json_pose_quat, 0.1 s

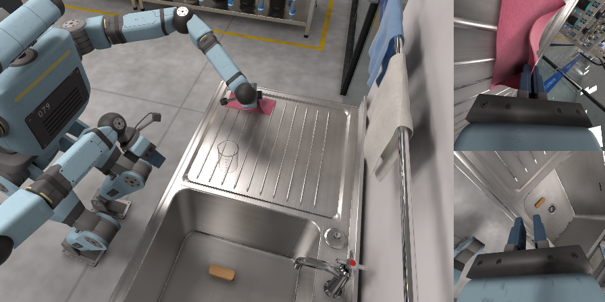R 557 -119 1035, 61 11 -79, 74 -45 50, 17. L 742 356 950, -1 74 -68, -25 65 72, 2. Camera 944 -663 1831, -19 62 -76, 96 29 0
{"right": {"position": [0.557, -0.119, 1.035], "rotation": [0.123, 0.797, 0.509, 0.301], "gripper": 0.017}, "left": {"position": [0.742, 0.356, 0.950], "rotation": [0.045, -0.117, 0.908, 0.400], "gripper": 0.002}}

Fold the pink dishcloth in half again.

{"right": {"rotation": [0.123, 0.796, 0.510, 0.301]}, "left": {"position": [0.742, 0.350, 0.940], "rotation": [0.047, -0.116, 0.902, 0.412], "gripper": 0.000}}
